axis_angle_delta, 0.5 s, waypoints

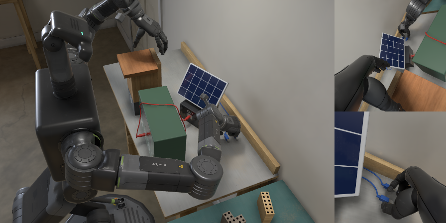R 583 16 48, 7 20 -98, 100 -2 7, 15, tips 15 26 124, 16 67 126, 6 44 74, -10 40 66, -21 39 59. L 330 294 329, -6 8 -99, -86 51 9, 96, tips 15 12 123, 21 -106 124, 4 -106 125, -13 -107 122, -28 -104 102. Base. Camera 94 -757 1049, 20 68 -71, 96 -29 0

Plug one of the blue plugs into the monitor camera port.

right position: 0.0 0.1 -0.7; rotation: 0.42 -0.91 -0.07 0.2; gripper: 0.5; thumb: 0.0 0.3 0.0; index: 0.0 -0.2 -0.1; middle: 0.0 0.0 0.0; ring: 0.0 0.1 0.0; little: 0.0 0.1 0.0
left position: 0.0 0.0 0.0
base: 0.0 0.0 0.0
